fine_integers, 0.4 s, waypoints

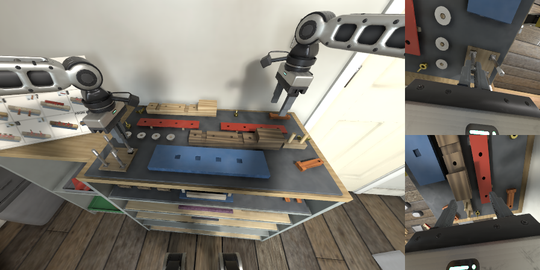R 519 -262 164, 0 0 -100, 100 -7 0, 70. L 436 269 93, 0 0 -100, -100 7 0, 9. Base. Head 0 45. Camera 122 0 420, 71 0 -71, 0 -100 0
51903,-26157,16393,-22948,-21419,-38,7000,43556,26943,9347,-21404,22988,-22,872,0,0,0,-14,7859

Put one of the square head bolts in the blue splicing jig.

51884,-26179,16379,-22948,-21418,-44,7000,43553,26833,11124,-21403,22996,-7,0,4,-4,-1,-11,7852
